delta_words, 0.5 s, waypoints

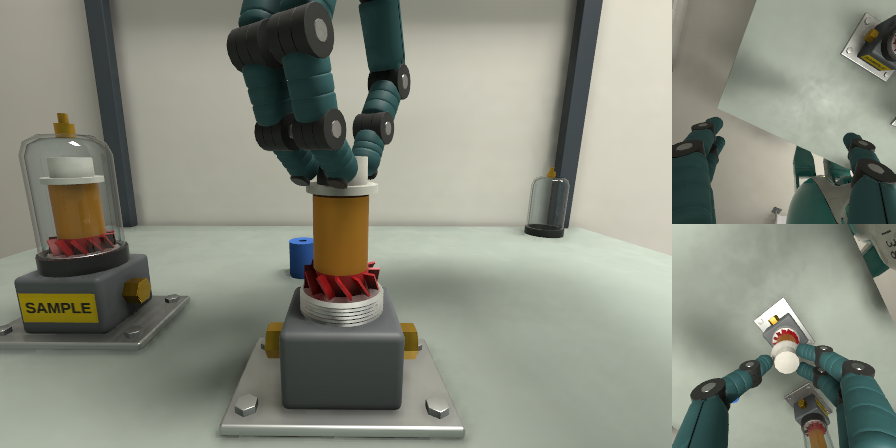R 5 -1 176, 0 100 0, -57 0 -82, 25, tips 0 -21 145, 12 22 146, -12 21 147. L -309 -19 57, 0 100 0, 91 0 41, 126, tips 0 75 145, 12 -74 147, -12 -74 147. Base. Head -24 12. Camera 135, 0 21 98, 100 0 0

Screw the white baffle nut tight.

R left 2 near 1 ccw 57 open 8t500496501i500503500m500504500 L right 0 B500500500
